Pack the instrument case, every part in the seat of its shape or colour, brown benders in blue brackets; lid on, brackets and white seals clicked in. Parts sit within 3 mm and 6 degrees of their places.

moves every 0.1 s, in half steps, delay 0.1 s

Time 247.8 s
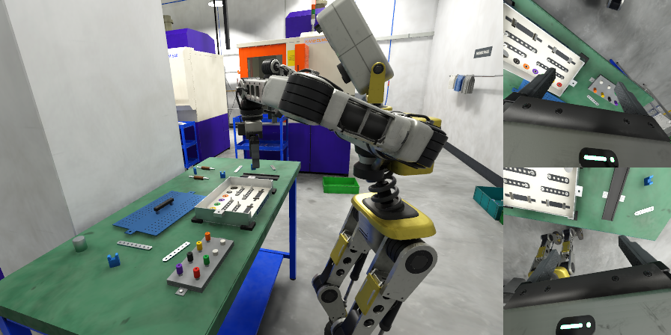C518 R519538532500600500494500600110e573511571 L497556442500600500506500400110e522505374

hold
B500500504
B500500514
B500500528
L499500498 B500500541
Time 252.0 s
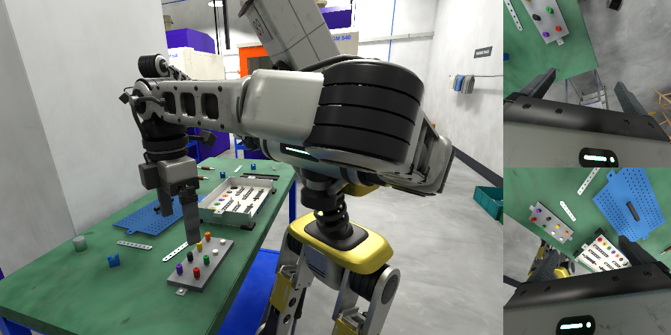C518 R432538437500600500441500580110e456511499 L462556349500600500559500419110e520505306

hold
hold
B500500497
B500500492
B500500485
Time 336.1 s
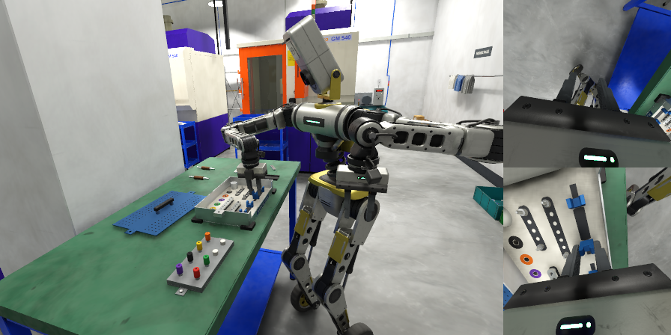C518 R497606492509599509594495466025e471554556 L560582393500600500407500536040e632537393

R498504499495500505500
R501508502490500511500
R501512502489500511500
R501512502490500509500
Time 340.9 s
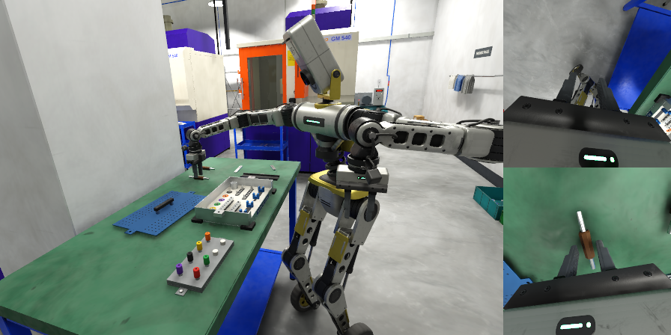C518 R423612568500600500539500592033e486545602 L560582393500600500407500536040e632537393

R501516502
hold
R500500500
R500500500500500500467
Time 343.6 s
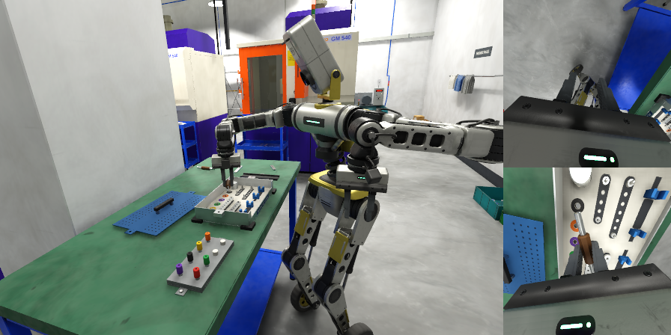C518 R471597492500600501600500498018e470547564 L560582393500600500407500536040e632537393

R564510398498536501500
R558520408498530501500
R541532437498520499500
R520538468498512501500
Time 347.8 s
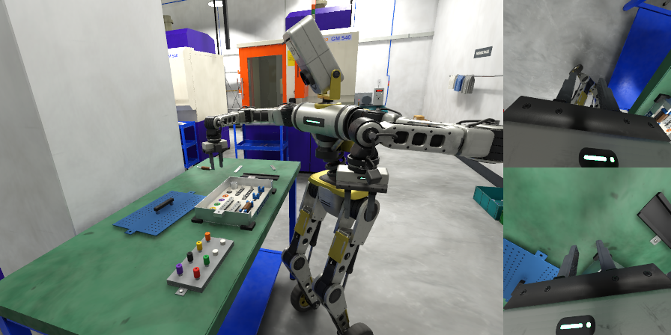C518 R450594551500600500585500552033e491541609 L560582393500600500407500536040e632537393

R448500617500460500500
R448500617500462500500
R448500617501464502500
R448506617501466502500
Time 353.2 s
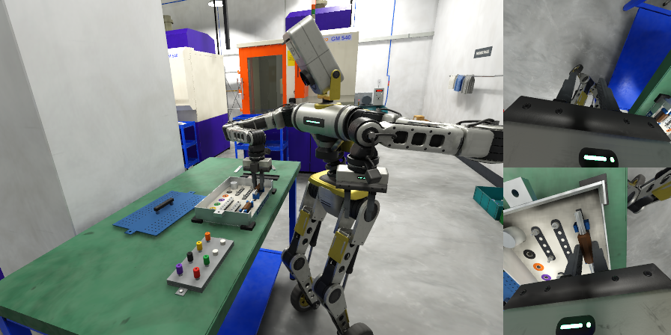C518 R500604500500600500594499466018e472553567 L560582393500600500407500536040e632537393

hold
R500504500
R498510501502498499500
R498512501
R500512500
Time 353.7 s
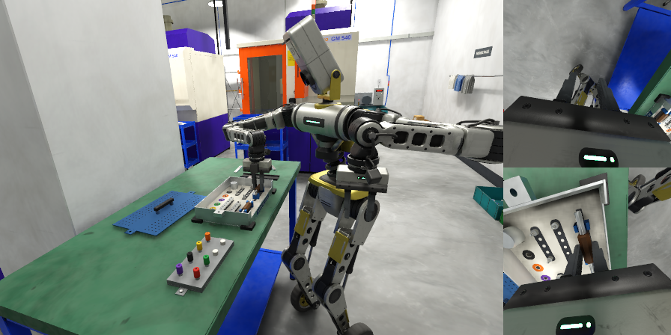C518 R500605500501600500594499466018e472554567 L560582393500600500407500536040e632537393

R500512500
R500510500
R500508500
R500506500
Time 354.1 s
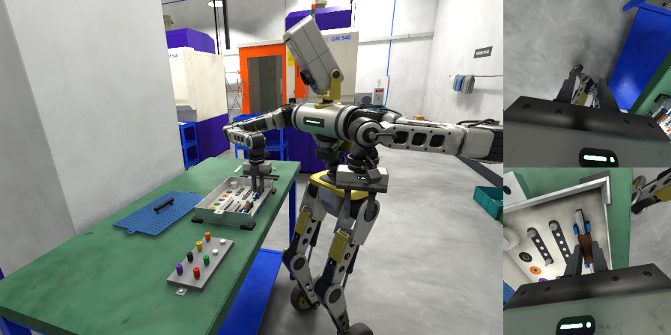C518 R500608500501600501594499467018e472555567 L560582393500600500407500536040e632537393

hold
hold
R500500500500500500514
R500500500500500500508
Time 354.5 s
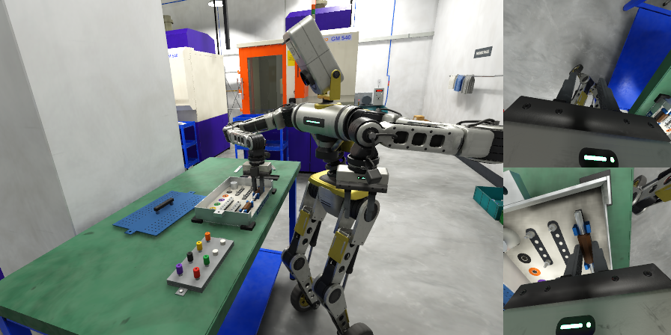C518 R500609500501600501594499467018e473555567 L560582393500600500407500536040e632537393

hold
hold
hold
hold
R497472503
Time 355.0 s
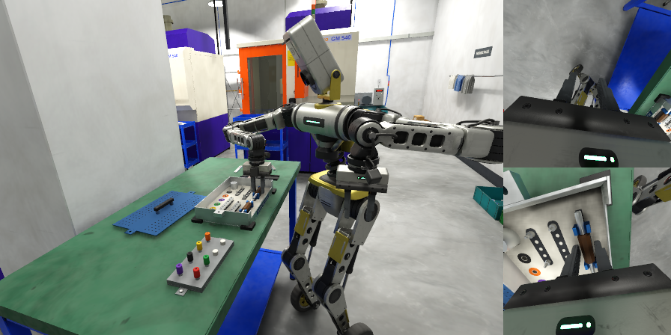C518 R500609500501600501594499467026e473555567 L560582393500600500407500536040e632537393

R490442511500500500504e493462512
R470426537
R449426563500498500500
R431448585
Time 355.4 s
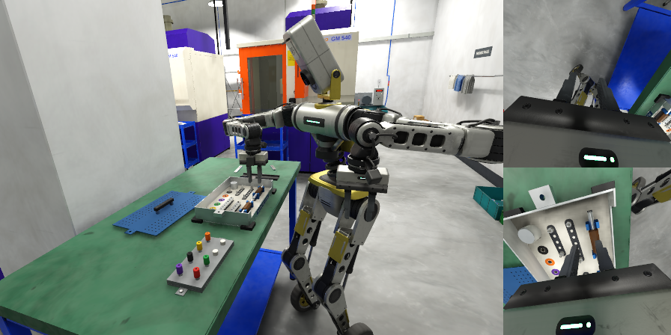C518 R495596506501600500594500467030e472549572 L560582393500600500407500536040e632537393

R422474597500498500500
R423490607500498500500
R431498614502498499500
R445500618502496501500
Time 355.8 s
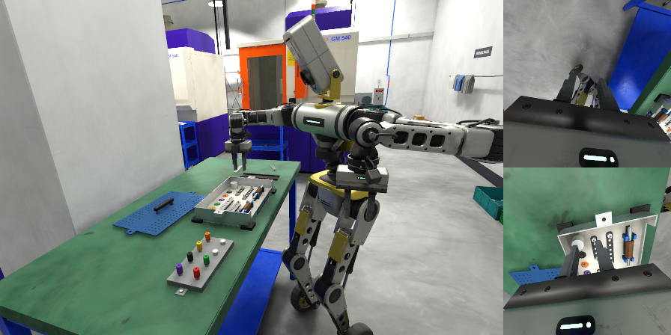C518 R479590528501600500595499468030e482542597 L560582393500600500407500536040e632537393

R459502625
R474500629500498500500
R486500632500498500500
R498500631
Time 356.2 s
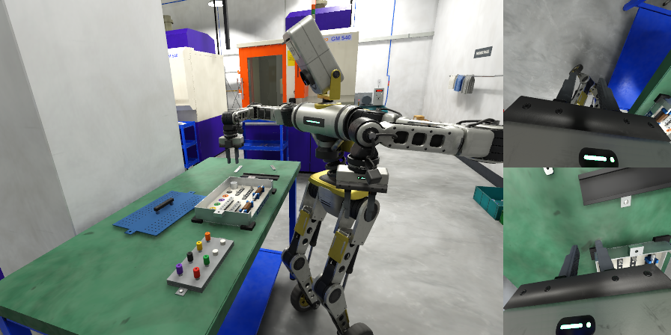C518 R471590556501600500595499470030e501537618 L560582393500600500407500536040e632537393

R506502631502496501500e612472549
R510510632e609478535
R511522625500498500500e595480522
R511548611e572484512
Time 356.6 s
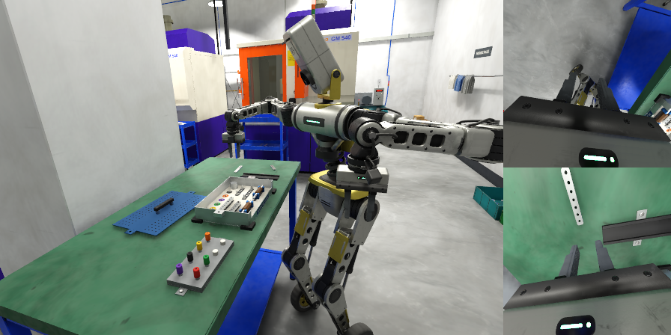C518 R472592585500600500596500472030e526531629 L560582393500600500407500536040e632537393

R509570589500498500500e543490505
R504570553
R502556522
R501532504
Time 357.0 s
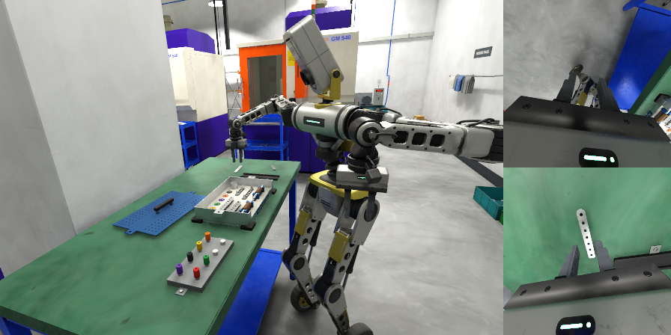C518 R474606601500600499596500473030e536528630 L560582393500600500407500536040e632537393

R500510500
hold
hold
R499514498
R499528498
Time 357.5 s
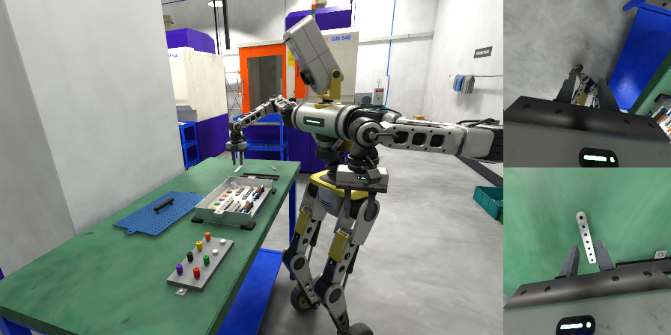C518 R474609601500600500596500473030e535528630 L560582393500600500407500536040e632537393

R500530500500498500500
R500524500
R500514500
hold
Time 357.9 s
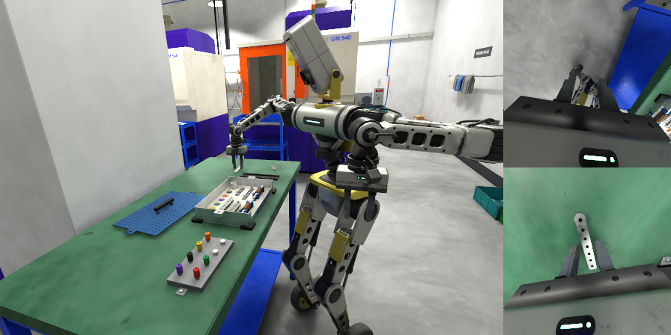C518 R474614601500600500597500474030e532529630 L560582393500600500407500536040e632537393

hold
R502500499500500500469
hold
R500500500
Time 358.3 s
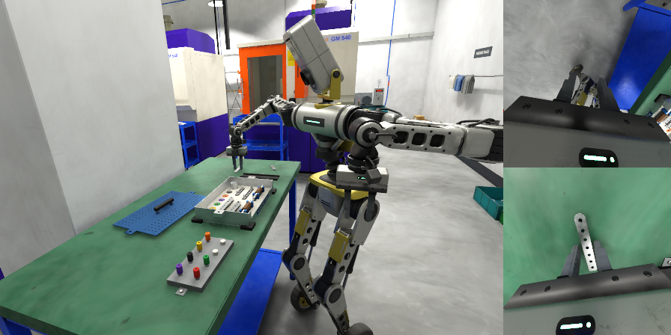C518 R474615601500600500597500474016e532529630 L560582393500600500407500536040e632537393

hold
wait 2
R499472496
R498442486e513502501
R494426454500502500500e502506501
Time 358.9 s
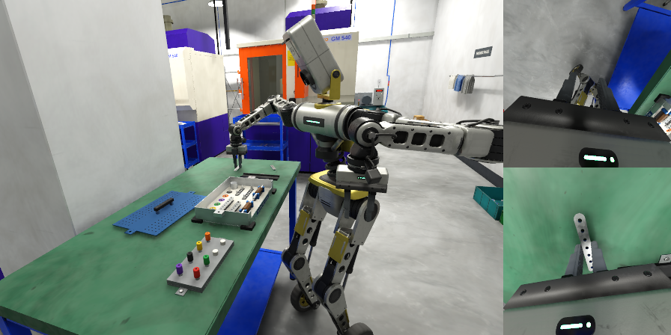C518 R474611600500600500596500474016e533528630 L560582393500600500407500536040e632537393

R490426418e470512496
R487446390502502499500
R485470376500502500500
R488490369500504500500
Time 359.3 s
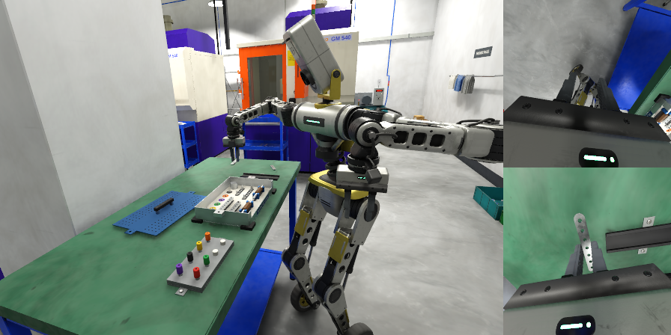C518 R472597581500600501596500472016e527531629 L560582393500600500407500536040e632537393

R492498368
R497500366498502501500
R506500368498504501500
R521500370
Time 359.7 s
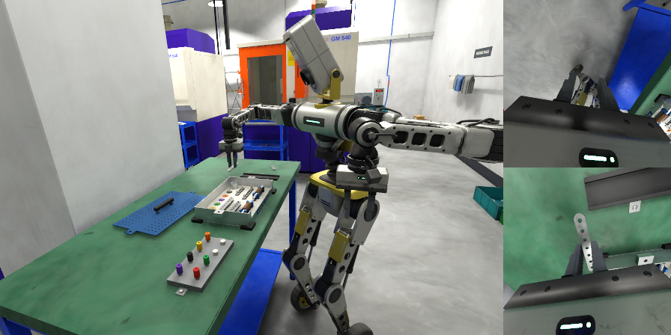C518 R470597552500600501595500470016e503537619 L560582393500600500407500536040e632537393

R532500371500502500500e407522407
R543500375500502500500e416518396
R552500378498504501500
R558510385
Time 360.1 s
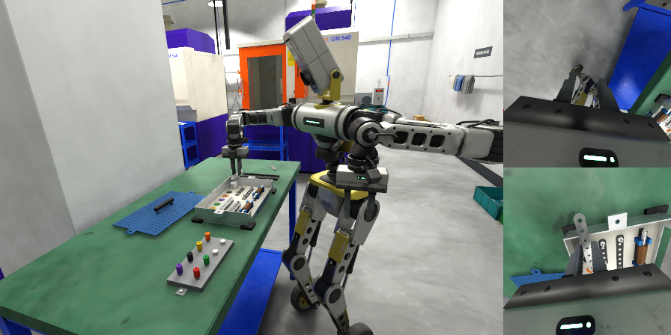C518 R478597524500600501595501468016e482543598 L560582393500600500407500536040e632537393

R555520396
R539532430499502498500
R519540464
R507526488
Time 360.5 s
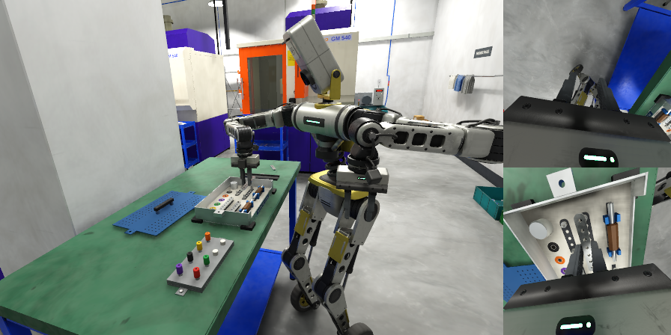C518 R488602505500600501594500467016e473548576 L560582393500600500407500536040e632537393

R501508498
hold
hold
R501504502
R501510502500498500500
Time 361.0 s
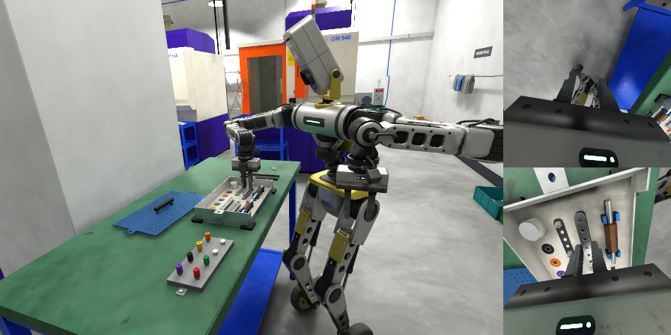C518 R489604504500600500594500467016e473550574 L560582393500600500407500536040e632537393

R500512500
R498510501
R500510500
R500512500
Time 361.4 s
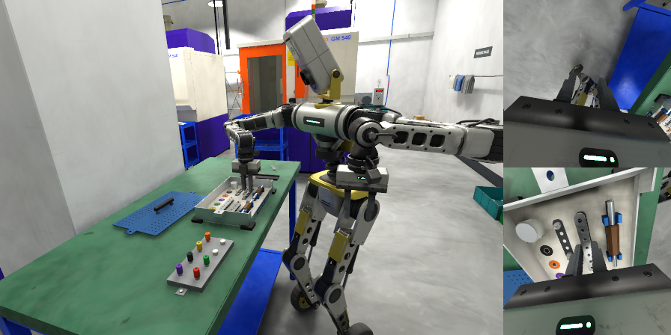C518 R489607504500600500595500467016e473551574 L560582393500600500407500536040e632537393

R500510500
R500506500
hold
hold
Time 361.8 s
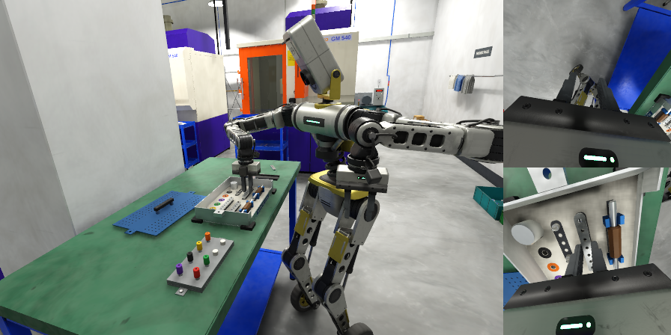C518 R489609504500600500595500467016e473552574 L560582393500600500407500536040e632537393

R500502500500500500515
R500502500500500500508
hold
hold
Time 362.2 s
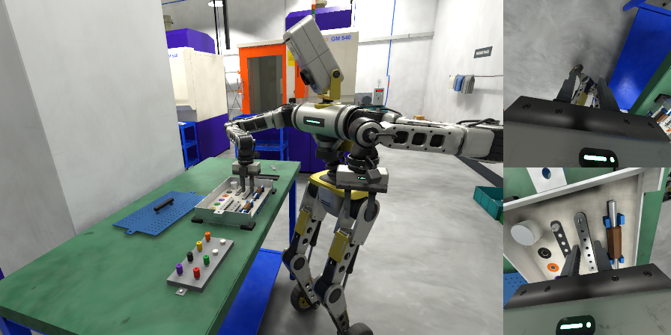C518 R488609504500600500595500467024e473552574 L560582393500600500407500536040e632537393

hold
hold
R498472509
R492444523
R480434557
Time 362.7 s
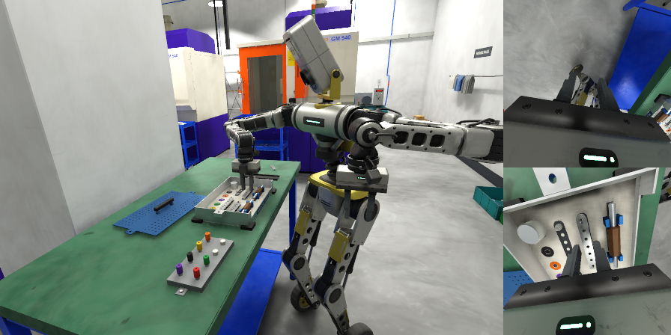C518 R488605505500600500595500467024e473551575 L560582393500600500407500536040e632537393

R470436591
R465446611
R463458617
R462464620
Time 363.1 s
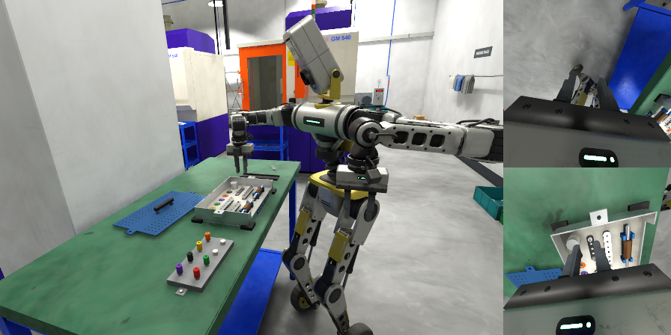C518 R482592526500600500595500467024e480543594 L560582393500600500407500536040e632537393

R460468620
R462470620
R464472613
R471476586
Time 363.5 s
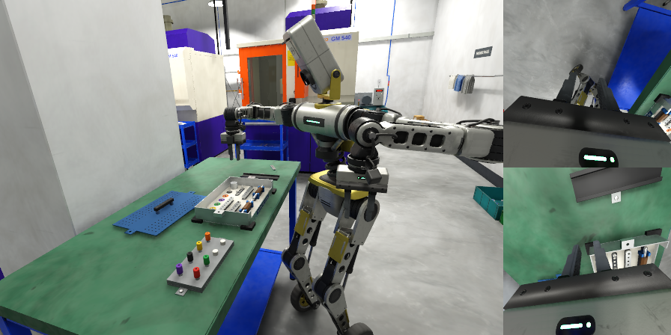C518 R473585552500600499594500467024e499537616 L560582393500600500407500536040e632537393

R481484559
R489492530
hold
hold
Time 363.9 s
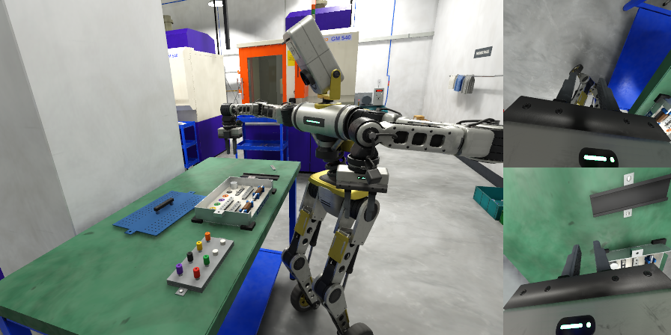C518 R470582563500600500595500467024e509534623 L560582393500600500407500536040e632537393

hold
hold
hold
B500500496
B500500488
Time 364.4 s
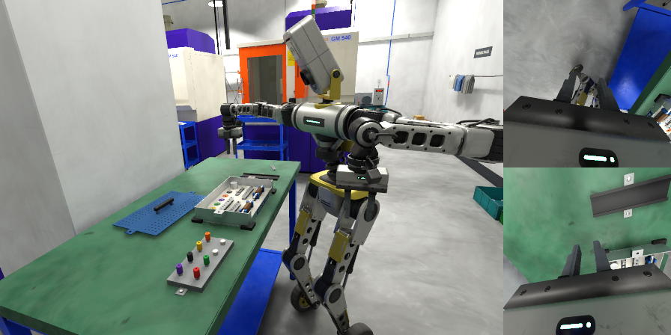C518 R470582563500600500595500467024e509534622 L560582393500600500407500537040e632537393

B499500479
R501500502 B499500471
B499500463
L498500501 B499500455
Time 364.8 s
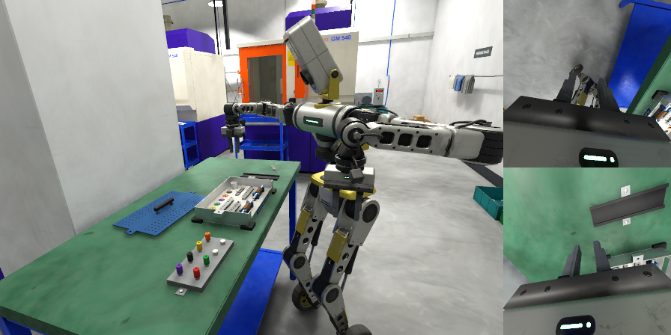C518 R474582571500600500592500461024e516534627 L552582395500600500410500543040e625537390

B498500448
R501500502 B498500441
B498500436
L498500501 B498500431
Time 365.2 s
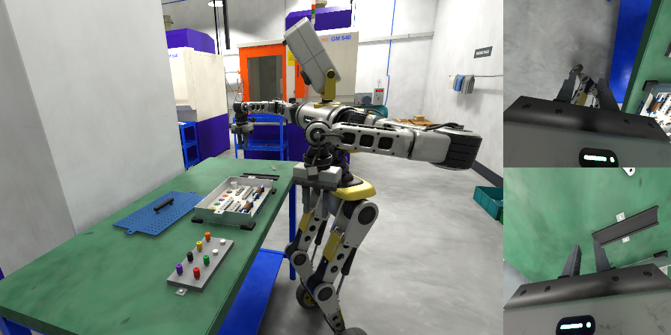C518 R486582589500600500584500446024e536534636 L533582402500600500418500558040e605537385

B498500427
B498500423
R501500502500502500500 B498501421
B497501420
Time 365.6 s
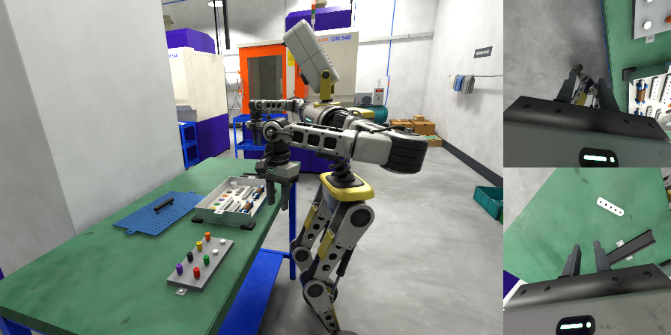C518 R506582609500600500569500428024e565534643 L509582416500600500434500575040e577537383

B497500420
B498500420
R500502500 B498500421
B498500423
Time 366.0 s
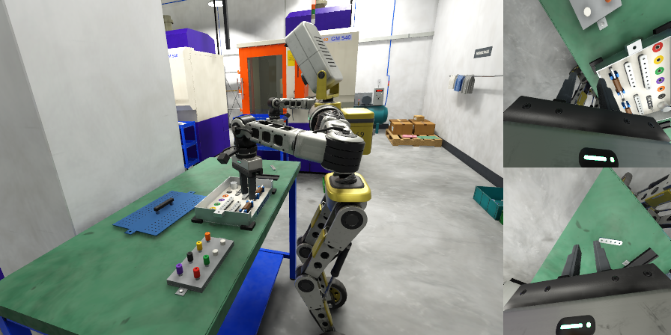C518 R533582625500600500549500413024e599534643 L489582437500600500454500589040e546537389

B498500426
B498500430
B498500435
B498500441
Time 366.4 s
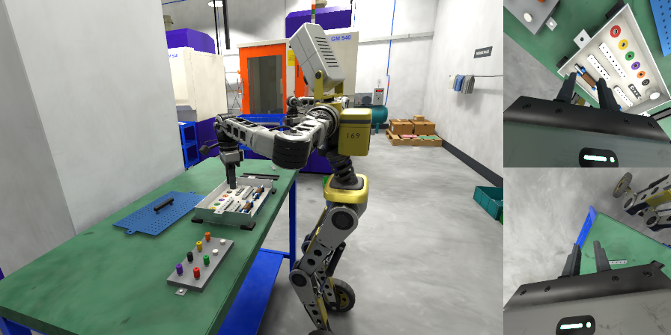C518 R560582633500600500528500404024e629534636 L475582460500600500475500597040e519537400

B498500447
B499500454
R498500501 B499500461
L499500498 B499500469
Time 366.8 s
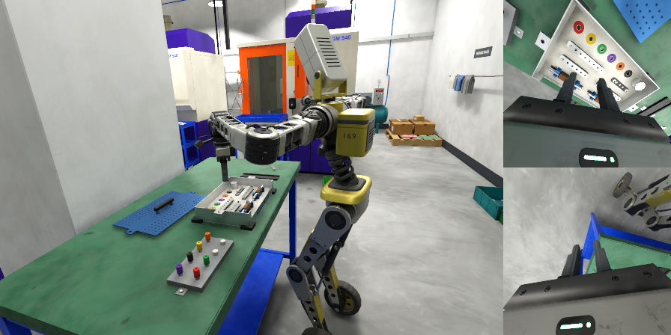C518 R580582635500600500513500401024e649534627 L469582478500600500490500600040e502537413

B499500478
R499498498 L501500498 B500500487
R498500499500498500500 B500500495
hold
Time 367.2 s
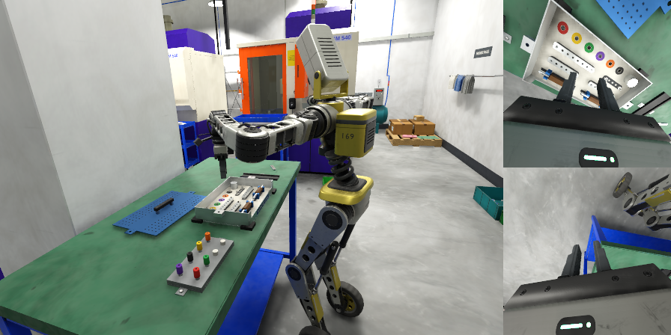C518 R587582635500600500507500400024e657534622 L467582484500600500496500600040e495537418

hold
hold
hold
L510500520500504500492
L523502546500510500500
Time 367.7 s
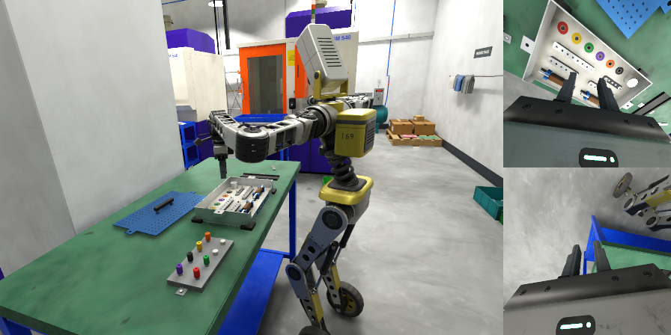C518 R587582635500600500508500400024e657534622 L467582484500600500496500600040e495537418

L537512577500518500500
L547520597500526500500
L551524606500534500500
L554524610500538500500e429478600
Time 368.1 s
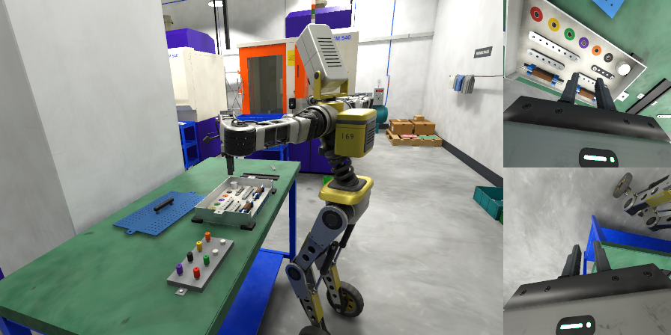C518 R587582635500600500508500400024e657534622 L474584499500600500509500600032e485534428

L554524610500540500500
L554522610502542499500
L554524610502546499500
L552524608502548499500e473496631
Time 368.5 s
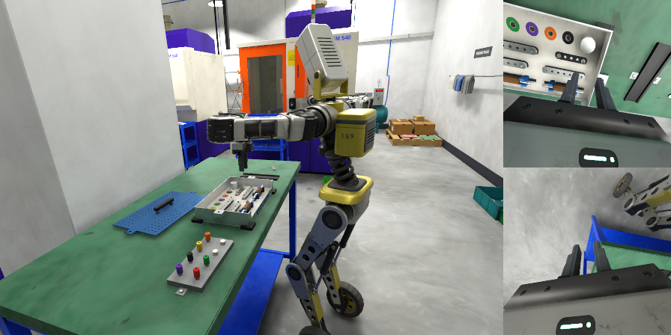C518 R587582635500600500508500400024e657534622 L486590523500600500539500592032e471530453

Re500502500 L552522608502548499500
L552522608500548500500
L552522608500548500500
L552524608502548499500
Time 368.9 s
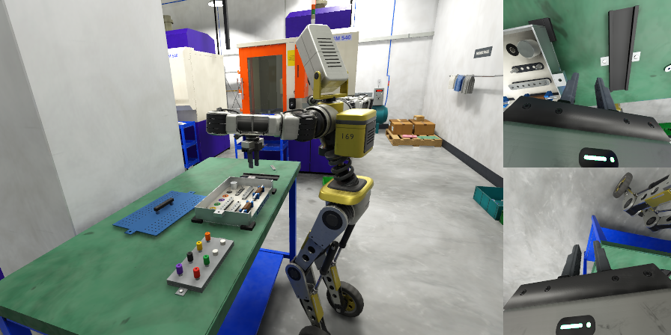C518 R587582635500600500508500400024e657534622 L498595547500600499569501572032e467530483

L552522610502546499500
L552524610502544499500
L552524610502542499500
L550524609502538501500e563516603
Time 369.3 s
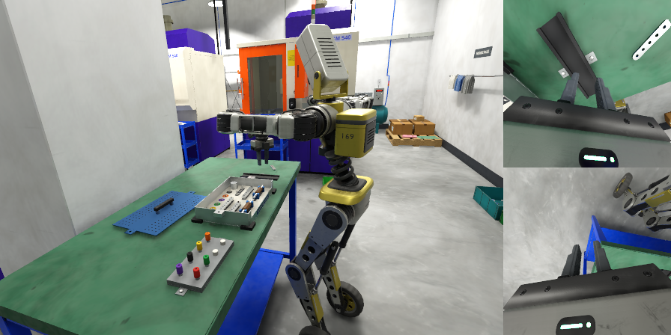C518 R587582635500600500508500400024e657534622 L510600571500600499590500544032e474535509

L549522607502534501500e571512597
L548522601502528499500
L535526576502520499500
L518528545502512501500
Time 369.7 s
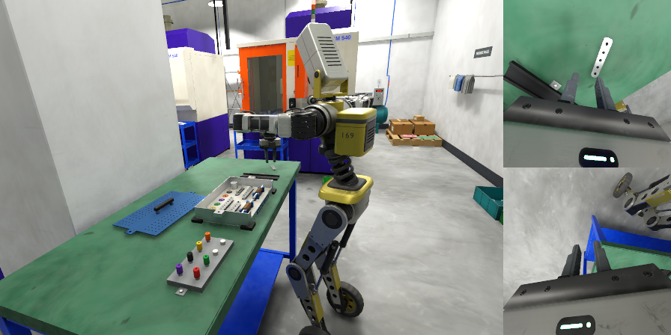C518 R587582635500600500508500400024e657533622 L522605594500600499598500519032e489539530

L505516519
L500504506
L499500502500500500500
L498500501
